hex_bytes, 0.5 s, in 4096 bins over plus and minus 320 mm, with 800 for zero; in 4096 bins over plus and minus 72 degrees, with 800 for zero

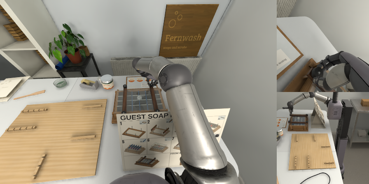R 95 461 476, 0 100 -1, 100 0 5, 18, tips 11 23 104, 20 54 105, 4 52 105, -8 36 47. Base. Head -6 49. Camera 563, 0 75 66, 100 0 0

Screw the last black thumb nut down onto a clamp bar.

7FD7FF7FD8007FE84DF6D8007EF80A80080780480180B805800800800800800800800800
